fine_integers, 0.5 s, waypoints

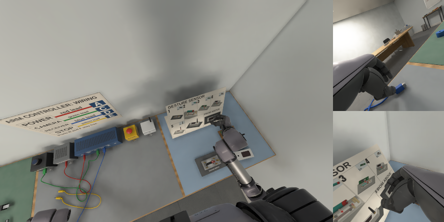R 358 -370 1004, 55 29 -78, 30 -94 -14, 28, tips 15 26 124, 22 69 125, 5 68 125, -11 40 66, -27 38 59. L 26 693 845, -29 24 -93, 84 -40 -36, 21, tips 15 -29 125, 22 -65 125, 5 -64 125, -11 -40 66, -27 -38 59. Base. Head -18 65. Camera 218 -18 1656, 40 -13 -91, -31 -95 0
35830,-37049,100416,-27434,-3592,-9029,2781,1498,2554,12421,2240,6856,12548,500,6814,12509,-1130,4009,6607,-2703,3754,5915,2650,69307,84539,-23593,-14617,1747,2077,1537,-2882,12477,2206,-6489,12526,500,-6429,12548,-1127,-3965,6598,-2709,-3785,5948,0,0,0,-3138,11347

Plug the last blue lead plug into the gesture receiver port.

35867,-37127,100379,-27438,-3595,-9027,2834,1438,2527,12446,2202,6856,12549,500,6817,12506,-1153,4007,6545,-2745,3815,5934,3154,69635,82019,-23087,-16291,2513,2031,1530,-2815,12452,2206,-6403,12554,500,-6396,12526,-1137,-3957,6598,-2708,-3782,5883,2,32,0,-3088,11342
